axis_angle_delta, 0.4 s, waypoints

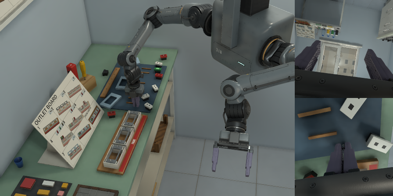R 320 -452 37, -1 0 -100, -65 76 1, 8. L 511 431 420, 66 56 -50, -64 77 0, 94. Base. Camera 1165 1009 1403, -42 -66 -62, -81 58 -7

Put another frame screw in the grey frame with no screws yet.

right position: 0.2 0.2 3.5; gripper: 0.0
left position: 0.0 0.0 0.0
base: 0.0 0.0 0.0
